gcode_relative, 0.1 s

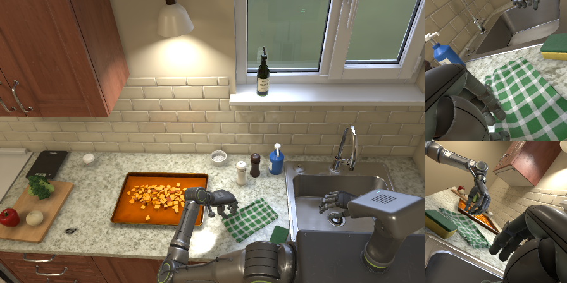R 545 -39 988, 11 60 -79, 15 78 61, 40, tips 18 26 148, 25 84 149, 5 84 149, -15 85 145, -33 88 130. L 532 399 976, 1 -15 -99, -60 79 -12, 16, tips 18 -38 148, 25 -71 149, 5 -72 149, -15 -73 145, -33 -75 130. Camera -384 311 2292, 73 11 -68, 9 -99 -7

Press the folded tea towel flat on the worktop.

T1 G91 G1 X0.0 Y0.0 Z0.0 A0.0 B0.0 C0.0 S40.1
T2 G91 G1 X0.3 Y0.8 Z-1.9 A0.0 B0.0 C0.0 S10.2
T2 M100 (middle) 0.5 1.5 -0.2
